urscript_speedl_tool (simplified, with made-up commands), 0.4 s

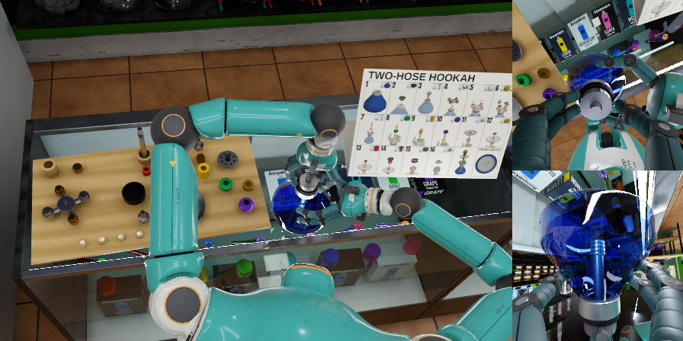R 210 1105 634, -86 42 28, -30 2 -95, 93, tips 0 -53 146, 12 64 147, -12 50 147. L 200 1040 635, 1 100 0, 95 0 -32, 49, tips 0 34 145, 12 -32 147, -12 -32 147. Base. Camera 1190, 6 84 54, 100 -7 0

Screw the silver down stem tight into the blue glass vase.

right: speedl(in_tool([0.000, 0.000, 0.000, 0.00, 0.00, 0.00]), a=5)
right: rq_move(97)
right: set_thumb([0.000, 0.000, 0.000])
right: set_index([0.000, 0.000, 0.000])
right: set_middle([0.000, 0.000, 0.000])
left: speedl(in_tool([-0.001, -0.001, 0.000, 0.02, 0.00, -1.46]), a=5)
left: rq_move(180)
left: set_thumb([0.000, -0.020, -0.002])
left: set_index([0.000, 0.006, -0.002])
left: set_middle([0.000, 0.018, 0.000])
set_base([0.000, 0.000, 0.000])
